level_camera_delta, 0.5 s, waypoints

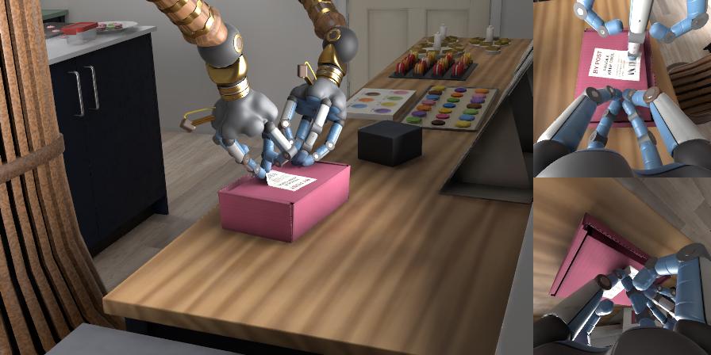R -36 505 1456, 21 94 26, 60 -33 73, 0, tips 0 -5 181, 34 0 132, 0 11 180, -34 0 133. L 45 510 1538, -38 71 -60, -87 -50 -4, 9, tips 0 14 179, 14 0 179, -1 -14 180, -15 -1 180. Base. Camera 1411, -2 34 94, 100 5 0

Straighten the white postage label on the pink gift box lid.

R501504501496500503501t500506498i500500500m500493496r500500500 L500503501500500500507t500500500i500500501m498493502r499500501 B500500500
